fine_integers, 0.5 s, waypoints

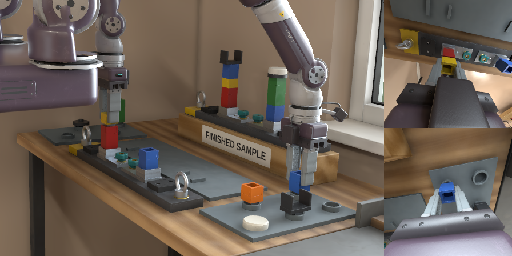R 538 -316 56, 0 0 -100, -1 -100 0, 34. L 305 114 126, 0 0 -100, -1 -100 0, 32. Base. Camera -398 -1258 448, 56 80 -22, 83 -56 4
53757,-31608,5615,31383,-134,-34,3358,30505,11426,12594,31409,-202,-51,3162,0,0,0

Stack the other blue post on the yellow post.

53778,-31588,5670,31389,-134,-51,0,30551,11425,11969,31398,-209,-24,4362,5,-8,-3
